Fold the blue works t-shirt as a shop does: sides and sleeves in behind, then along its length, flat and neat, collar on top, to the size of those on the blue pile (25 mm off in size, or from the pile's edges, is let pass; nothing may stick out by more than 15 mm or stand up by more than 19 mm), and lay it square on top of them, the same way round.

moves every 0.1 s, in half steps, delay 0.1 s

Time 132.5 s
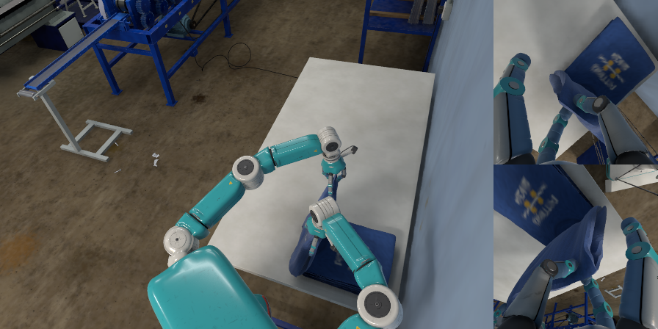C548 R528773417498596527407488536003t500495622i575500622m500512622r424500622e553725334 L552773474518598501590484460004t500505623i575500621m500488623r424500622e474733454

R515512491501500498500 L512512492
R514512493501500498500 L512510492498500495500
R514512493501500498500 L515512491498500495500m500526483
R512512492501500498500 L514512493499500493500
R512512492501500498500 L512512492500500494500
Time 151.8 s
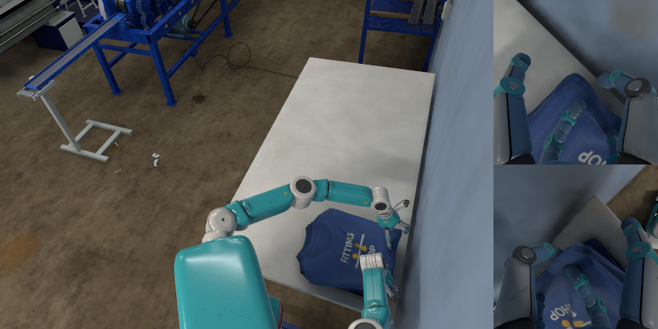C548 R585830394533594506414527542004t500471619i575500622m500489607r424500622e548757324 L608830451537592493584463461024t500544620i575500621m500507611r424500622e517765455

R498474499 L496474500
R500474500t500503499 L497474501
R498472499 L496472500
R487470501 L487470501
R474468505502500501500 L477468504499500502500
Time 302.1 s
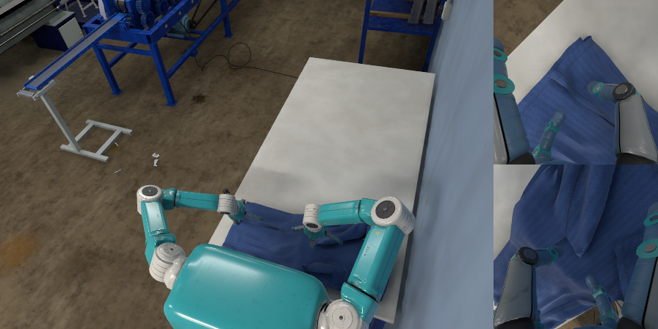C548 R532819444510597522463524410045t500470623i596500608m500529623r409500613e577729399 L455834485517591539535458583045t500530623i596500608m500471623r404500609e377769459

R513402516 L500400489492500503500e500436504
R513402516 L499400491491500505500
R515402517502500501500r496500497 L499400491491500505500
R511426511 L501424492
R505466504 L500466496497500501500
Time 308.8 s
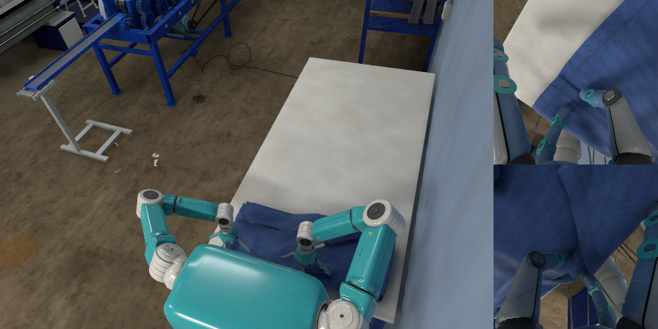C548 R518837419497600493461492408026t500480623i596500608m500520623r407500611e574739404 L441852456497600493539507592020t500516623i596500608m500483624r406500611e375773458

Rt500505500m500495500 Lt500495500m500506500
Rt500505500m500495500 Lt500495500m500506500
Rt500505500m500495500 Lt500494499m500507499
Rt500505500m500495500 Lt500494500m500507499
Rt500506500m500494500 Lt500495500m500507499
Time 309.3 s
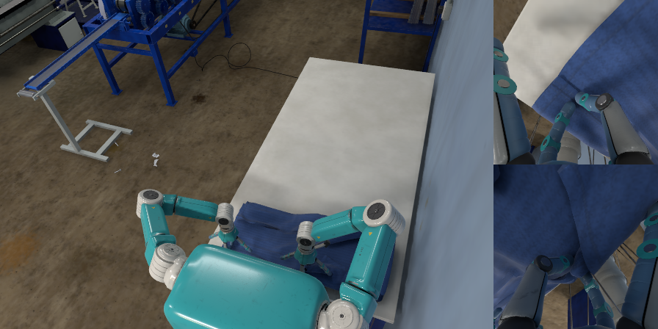C548 R518837419497600493461492408012t500488623i596500608m500513623r406500611e574739404 L441852456497600493539507592003t500508623i596500608m500491624r406500611e375773458

Rt500506500m500494500 Lt500495500m500506501
Rt500506500m500494500 Lt500494500m500507502
Rt500506499m500494499 Lm500508500
Rt500506499m500492501 Lt500493496i499500501m500511495r498500498
Rt500507499m500491501 Lt500489493i495500504m500519491r501500500
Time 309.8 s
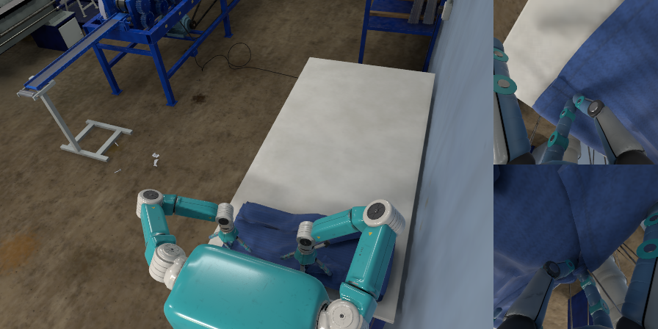C548 R518837419497600493461492408001t500494625i596500608m500509625r406500611e574739404 L441852456497600493539507592000t500504626i596500608m500495627r406500611e375773458

Rt500506497m500490497 Lt500487492m500521489r504500503
Rt500510495i498500502m500484492r499500499 Li495500504r505500504
Rt500514492i495500504m500478489r502500502 Li495500504r504500503
Rt500515492i495500504m500478489r505500504 Li495500504
Ri495500504r505500504 Li494500504r502500501
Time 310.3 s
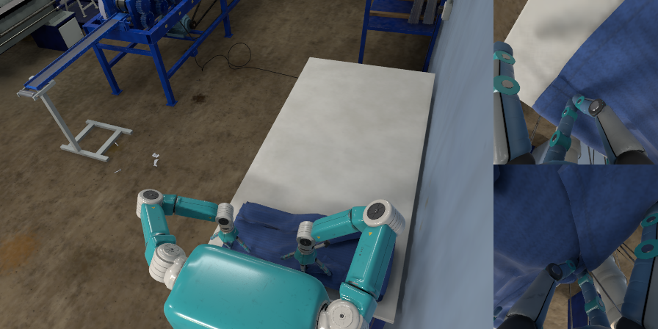C548 R518837419497600493461492408000t500495626i593500611m500507628r408500612e574739404 L441852456497600493539507592000t500504625i590500614m500496627r414500617e375773458

Ri495500504r505500504 Li494500504
Ri495500504r504500503 Li494500504r502500501
Ri494500504r503500502 Li494500503r503500502
Ri494500504 Li495500503r504500502
Ri494500504r501500501
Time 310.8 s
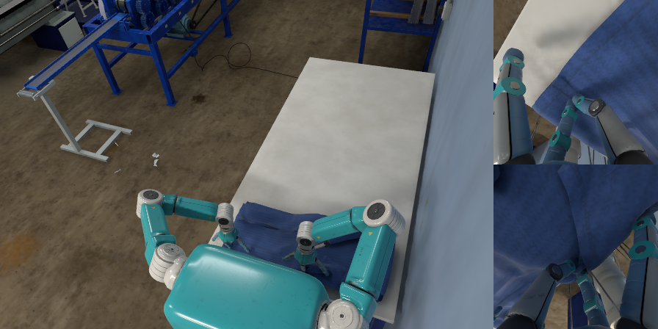C548 R518837419497600493461492408000t500494626i586500616m500507628r414500617e574739404 L441852456497600493539507592000t500504625i581500619m500496627r417500618e375773458

Ri494500503r502500501 Li496500502
Ri495500503 Li498500501r503500501
Rr501500500 Lr504500502
Ri496500502 Li499500500r504500502
Ri498500501
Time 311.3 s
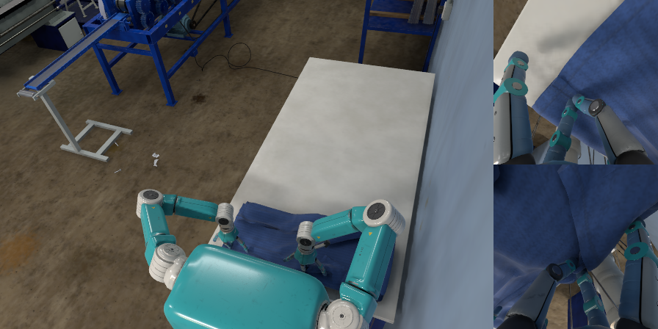C548 R518837419497600493461492408000t500494626i579500621m500507628r420500620e574739404 L441852456497600493539507592000t500504625i578500621m500496627r422500621e375773458

Li499500500
Ri499500500 Li499500501
Lr501500500
Ri499500500
R502494501t500517490i499500500m500475486 L499494502t500485491i500500499m500523487
R504486506t500518489m500474485 L501486507495500502500i501500499m500524486
R506478511497500501500 L502478512492500503500i500500499
R507476514495498502500 L504476512492500503500i499500500
R508476512495498502500 L504476512492500503500m500524486
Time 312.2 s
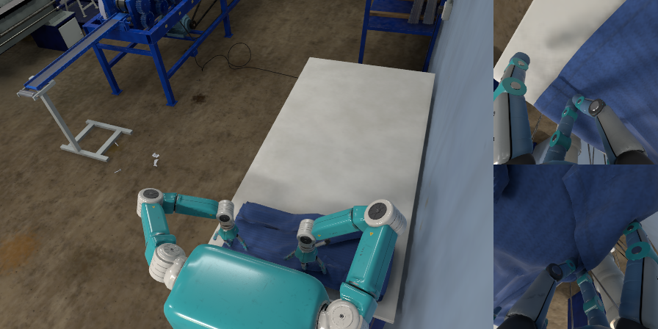C548 R519835421497600492461491408000t500494626i576500622m500507628r420500620e575738404 L442849457496599490539511592000t500504625i576500621m500496627r425500622e376772458

R508476512495500502500 L504476512492500503500
R506478511 L503480510493500501500t500499498i502500499m500504498r498500499
Li510500495m500501496r490500495
R500494500 Li515500492r485500492
L500496500t500494497i514500492m500507493r486500491
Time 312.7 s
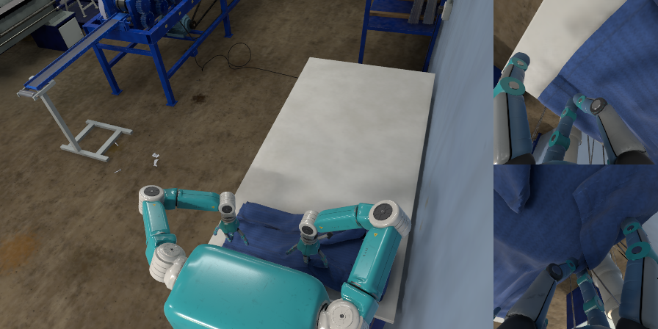C548 R521830424495599488462487408000t500494626i576500621m500507628r420500620e577737402 L443845460494598484538517591000t500505624i578500620m500496627r422500621e378770459

L500496500t500490495i506500496m500514490r494500496
Lt500490495i498500501m500516490r501500500
Lt500492496i496500503m500514492r505500504
Lt500494496i495500503m500513493
Lt500495497i498500501m500511494r503500502
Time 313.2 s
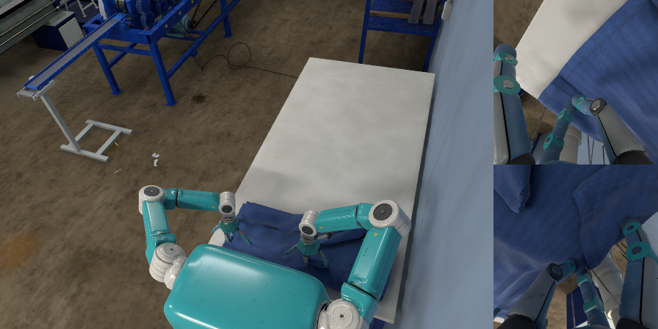C548 R521830424495599488462487408000t500494626i576500621m500507628r420500620e577737402 L443845460494599484538517591000t500503623i587500615m500494625r412500615e378770459

Li500500499r498500499
Lt500493496i501500500m500514492r498500498
Li499500501r499500499
hold
Lr503500502
Li498500501r504500502
hold
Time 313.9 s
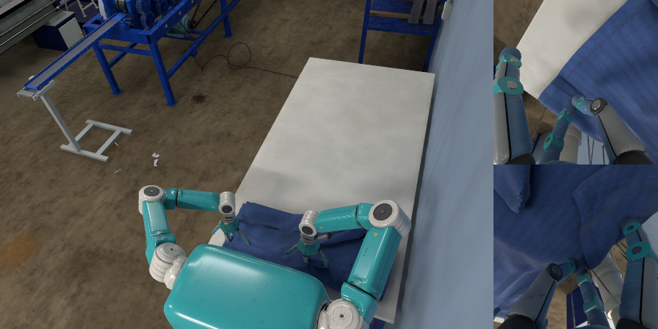C548 R521830423495599488462487408000t500494626i576500621m500507628r420500620e577737402 L443845460494599484538517591000t500503623i584500617m500494625r415500617e378770459

Lr502500501
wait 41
R506490507498500499500 L503490497502500501500t500494496m500512492
R510484517497500501500 L506484496504500500500t500505499i505500497m500501496r495500497
R513482521 L508482497t500516501i510500493m500485499r489500493
R515482521 L506482496503500497500t500523501i511500492m500477500r487500491
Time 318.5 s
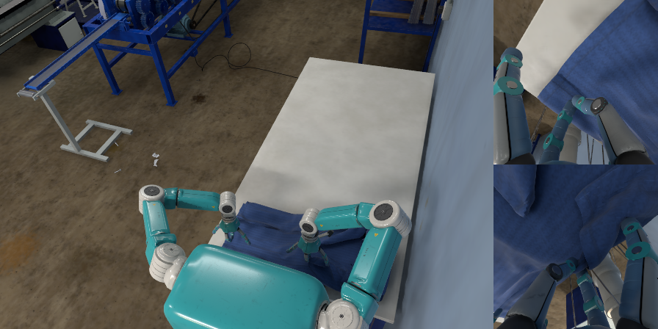C548 R522829425495599487462486409000t500495626i576500621m500507628r419500620e578737402 L443844460494599486538516591000t500504623i584500618m500494624r417500618e378769460

R514482519498500499500 L507482494505500498500t500521501i509500493m500478501
R514482519497500501500 L509482495
R513482521 L509482495504500500500
R513482521 L508482497505500498500
R513482521498500499500 L506482496505500498500
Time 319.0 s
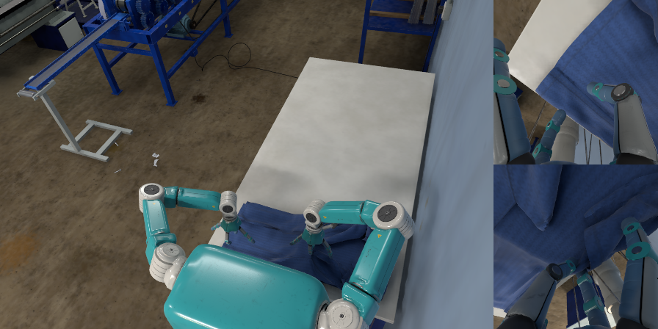C548 R526825431494599485462484409000t500495626i576500621m500507628r419500620e580736400 L446840459495599489538512592044t500529624i596500609m500472623r405500610e379768460

R516482519 L507482494
R514484519499500502500 L508482497503500499500
R514484519499500502500 L508484497505500498500
R507488509 L503488497
hold
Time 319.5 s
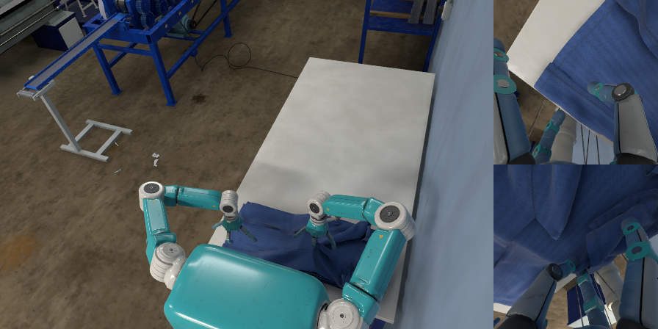C548 R530821437493598484462483409000t500495626i576500621m500507628r419500620e581736400 L448836459497600493539507592045t500529624i596500609m500471624r405500609e379766461

R500496500
hold
hold
hold
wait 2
R497484497
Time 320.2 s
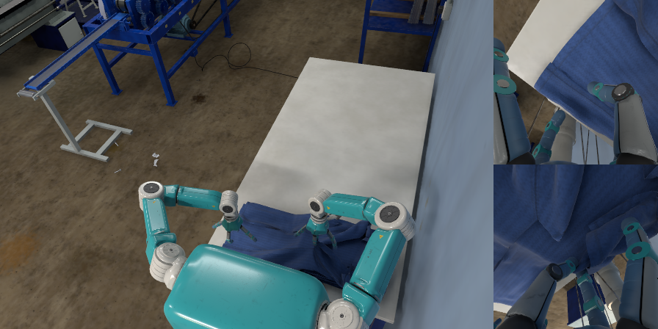C548 R530820437493598484462483409000t500495626i576500621m500507628r419500620e581736400 L448835458497600494539507592045t500529624i596500609m500471624r405500609e379766461

R498472495
R498468495
R498470495
R498470495
R498468495500502500500
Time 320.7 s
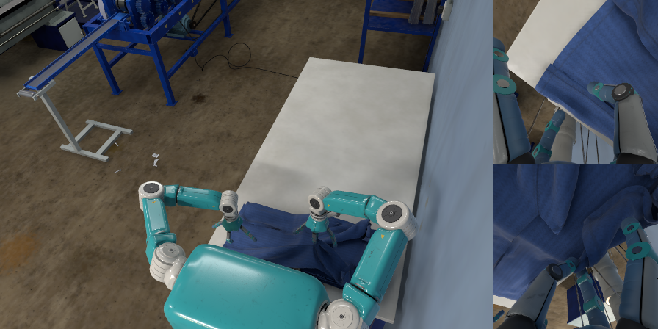C548 R530814436493598484462483409000t500495626i576500621m500507628r419500620e581733398 L448835458497600494539507592045t500529624i596500609m500471624r405500609e379766461

R498468495
R496468494
R496470494e496478494
R498472495
R500480496
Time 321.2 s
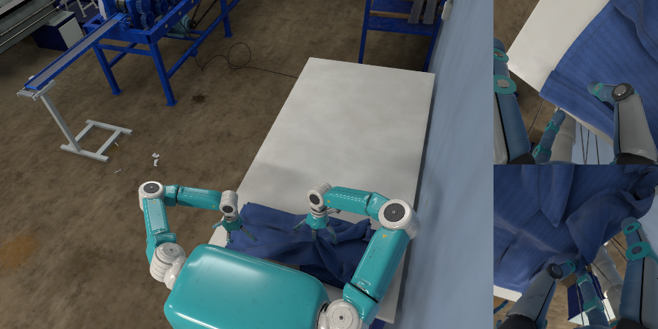C548 R529807435493599484461483409000t500495626i576500621m500507628r418500620e581728396 L448835459497600494539507592045t500529624i596500609m500471624r405500609e379766461

hold
hold
hold
hold
hold
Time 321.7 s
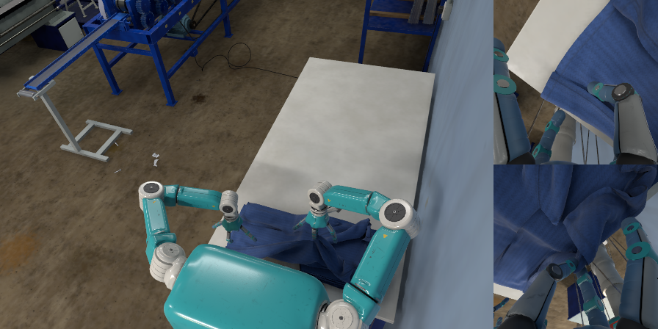C548 R529805435493598484461483409000t500495626i576500621m500507628r418500620e581727396 L448835458497600494539507592045t500529624i596500609m500471624r405500609e379766461

hold
hold
hold
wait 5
L502514490503500499500t500494500m500506500
L505532483503500497500
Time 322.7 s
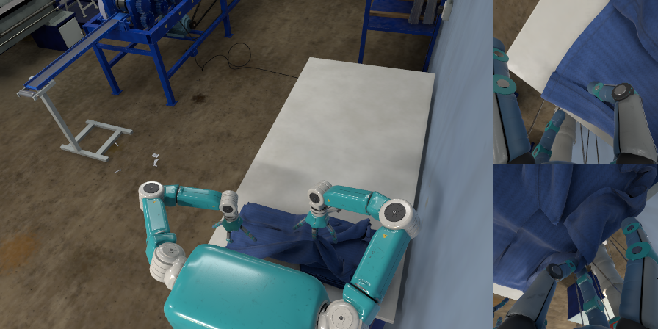C548 R529805435493598484461483409000t500495626i576500621m500507628r418500619e581727396 L448836458497600494538507592045t500529624i596500609m500471624r405500609e379766461

L505538478506500496500t500498499m500503499
L505538478506500496500t500494498i499500501m500508497r500500499
L505538478505500498500t500499500i501500500m500502500r499500499
L503536482505500498500r498500498
L503520488m500498501r498500498
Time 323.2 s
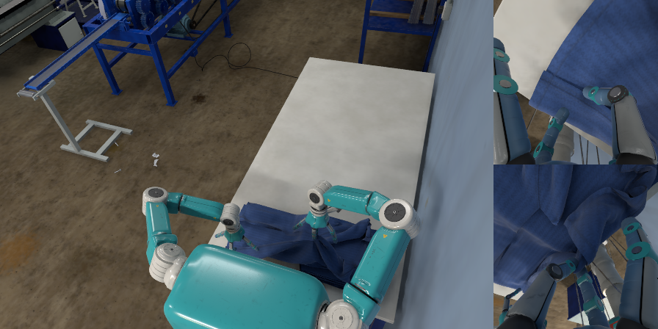C548 R529805435493598484461483409000t500495626i576500621m500507628r418500619e581727396 L449847453499600499539501592031t500522623i596500608m500478622r406500611e380773460

Lr497500497
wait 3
L500498500
L500500500
L499504497
L499504497
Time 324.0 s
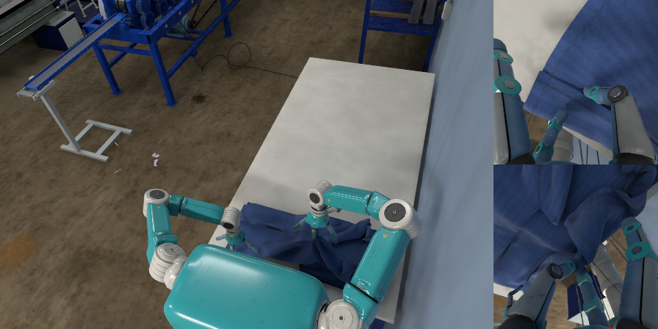C548 R529805435493598484461483409000t500495626i576500621m500507628r417500619e581727396 L450850452500600500539500592033t500523623i595500610m500477623r406500610e381775459

L498504499
L500502500
L501502498
L499504497
L499504497
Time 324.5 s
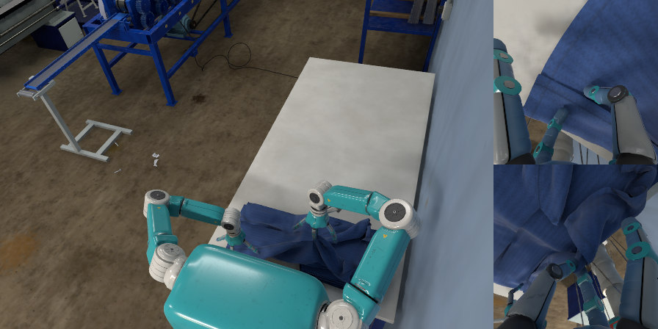C548 R529805435493598484461483409000t500495626i576500621m500507628r417500619e581727396 L450851453500600500539500592033t500523623i595500610m500477623r406500610e381777459

L500502500
L500502500e504498502
L498502499502502501500e504498502
L500502500e502500501
hold
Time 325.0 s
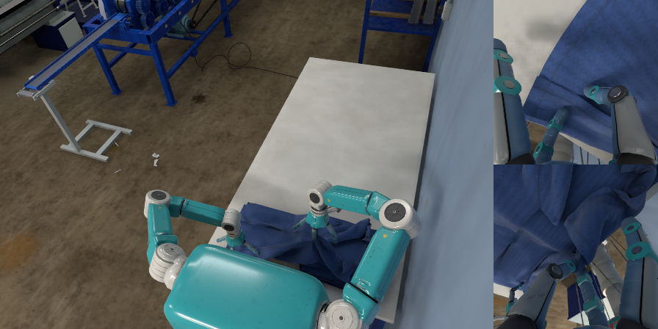C548 R529805435493598484461483409000t500495626i576500621m500507628r417500619e581727396 L450853453500600500539500592033t500523623i595500610m500477623r406500610e381777459

L498496499
hold
hold
Lm500500501
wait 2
L499498497t500495500m500505500r498500498
L498498495
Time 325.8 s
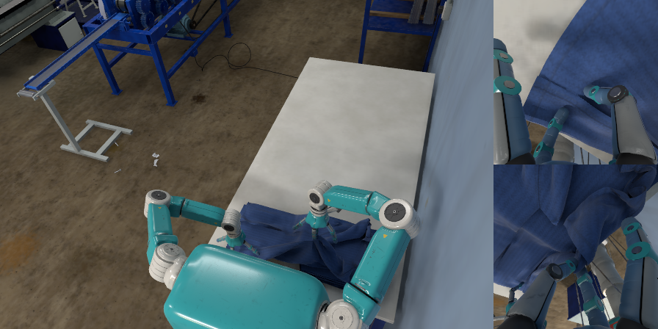C548 R529805435493598484461483409000t500495626i576500621m500507628r417500619e581727396 L450853453500600500539500592032t500523623i595500610m500477623r406500610e382777459

L498498495t500494500m500505500
L498498495t500494500m500505500
L498498495t500494500m500505500
L498498495t500494500m500505500
L498498495t500494499m500505500
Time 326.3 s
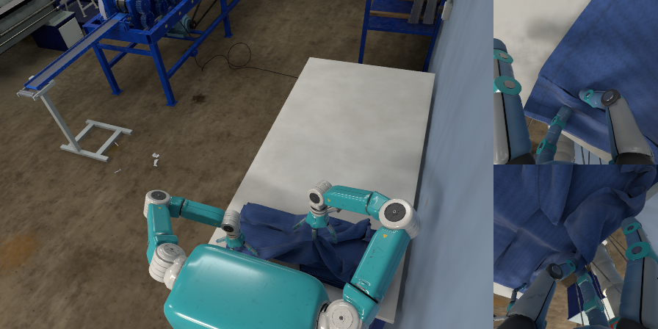C548 R529805435493598484461483409000t500495626i576500621m500507628r417500619e581727396 L449853452500600500539500592017t500515624i595500610m500484623r406500611e381777459

L498498495t500494499m500505500
L498498495t500494499m500505500
L498498495t500495500m500505500
L498498495t500495500m500505500
L498498495t500494500m500506500
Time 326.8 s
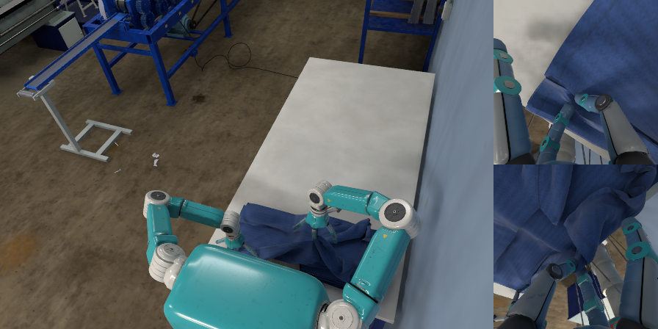C548 R529805435493598484461483409000t500495626i576500621m500507628r417500619e581727396 L449853450500600500539500592005t500508623i595500610m500489623r406500611e381777459

Lt500493499m500506499
L499500497t500496499m500507501
Lt500492496i501500499m500509496r498500498
Lt500487493i499500501m500515492r501500500
Lt500483491i495500504m500516489r503500503
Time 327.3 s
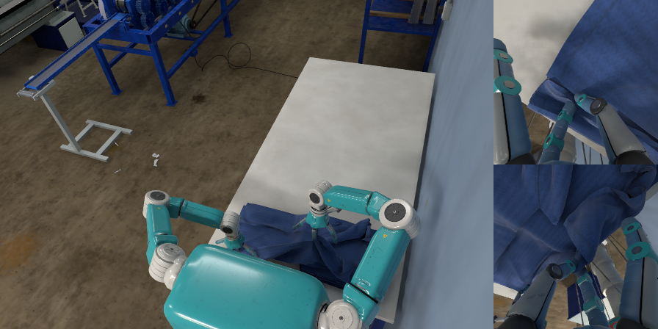C548 R529805435493598484461483409000t500495626i576500621m500507628r417500619e581727396 L449853450500600500540500592001t500508626i595500610m500494625r406500611e381777459

Li494500505r505500504
Li494500505r504500503
Li495500504r504500503
Li496500503r504500503
Li497500502
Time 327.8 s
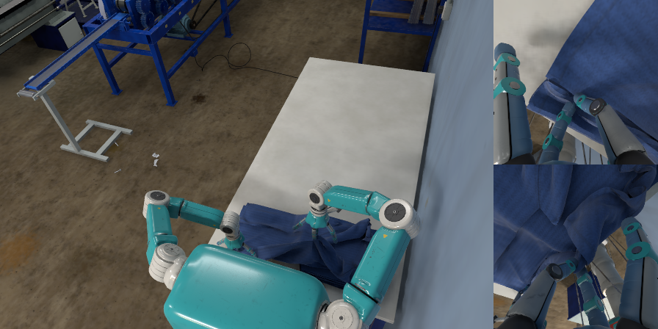C548 R529805435493598484461483409000t500495626i576500621m500507628r417500619e581727396 L449853450500600500539500592000t500506626i588500615m500493625r412500615e381777459

L498500499t500484491m500519489
L499494502496500500500t500483490m500521487
L500488504492498503500t500482490i499500501
L500484506492498503500i498500501
L501482507492500503500
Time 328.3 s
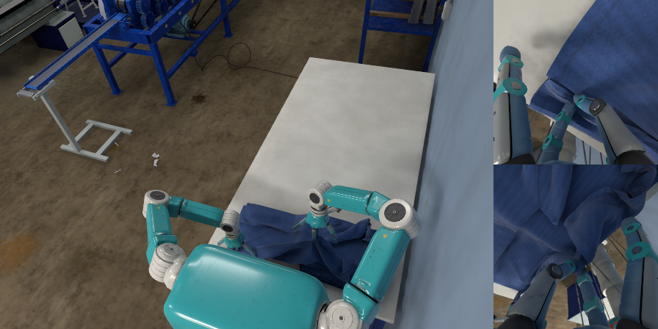C548 R529805435493598484461483409000t500495626i576500621m500507628r417500619e581727396 L448852450499600497539503592000t500506625i585500617m500493625r415500617e381776459

L500482506492500503500i499500500
L500482506492500503500i503500498
L501482507492500503500
L501482507492500503500
L501488503495500502500
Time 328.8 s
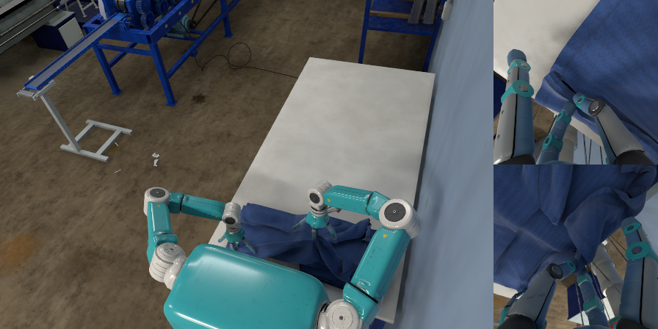C548 R529805435493598484461483409000t500495626i576500621m500507628r417500619e581727396 L449848452496599490538511592000t500505626i581500620m500492625r415500618e382774460

hold
L498496499
L498496499
hold
hold
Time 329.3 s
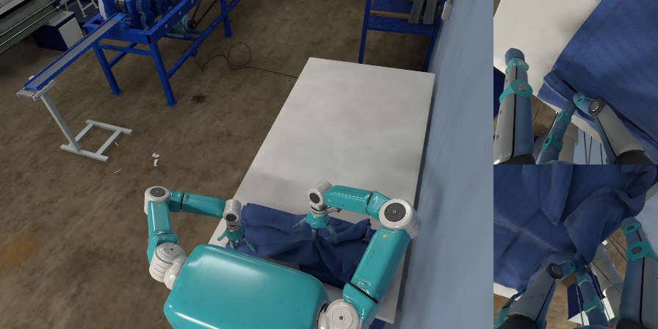C548 R529805435493598484461483409000t500495626i576500621m500507628r417500619e581727396 L449847453495599487538514591000t500505626i582500619m500492625r415500618e382773460

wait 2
R502506505 L501492507497500501500
R505516513 L502488516495500502500
R507520516 L502488520495500502500
R507520516 L502488520495500502500
R505520513 L501488518495500502500
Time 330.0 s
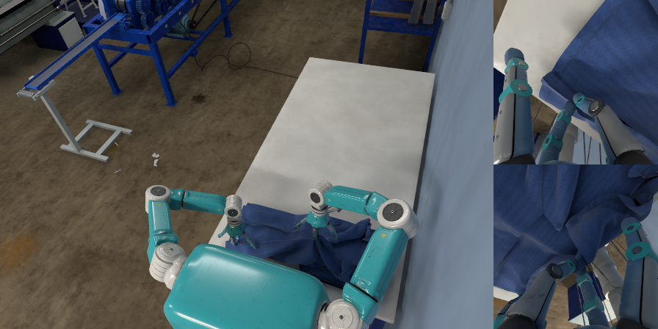C548 R530809438493598484461482409000t500495626i576500621m500507628r417500619e581729397 L449845457494598484538517591000t500505626i582500619m500492625r415500618e383772461

R505518515 L501488518495500502500
R507520516 L502488520
R507520516 L502488520497500501500
R505518513 L501488520495500502500
R505518513 L501490520495500502500
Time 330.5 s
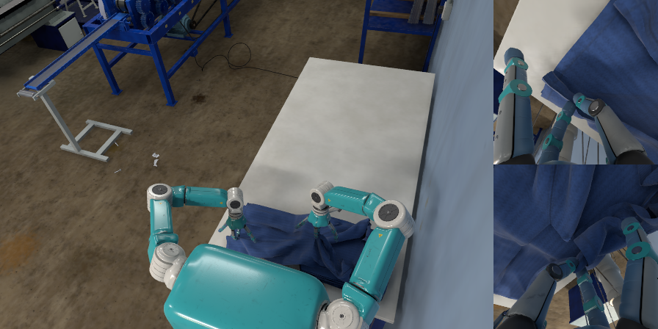C548 R532816443493598484461482409000t500495626i576500621m500507628r417500619e579734400 L450843462492598479538522590000t500505626i583500619m500492625r415500618e385771462

R507518516 L503494519
R507516516 L506498517497500501500
R505514513 L506500517
R505514513 L506502517499500502500
R505514515 L506502517
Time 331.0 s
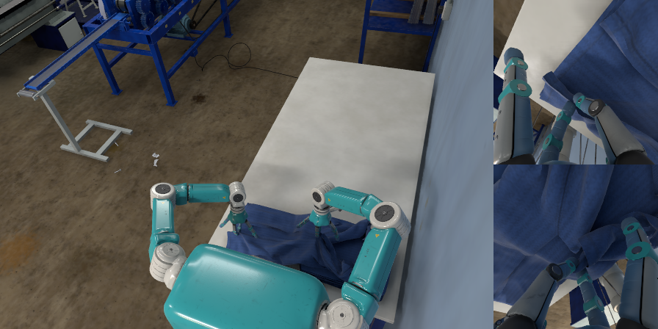C548 R534821447493598484461482410000t500495626i576500621m500507628r417500619e578739402 L451843468491597476537525589000t500505626i583500619m500492625r415500618e388771463

R505516515 L506502517497500501500
R505516515 L505500519
R505516515503498499500 L506502517
R505516513 L506502517
R505514513500500500500 L505502515
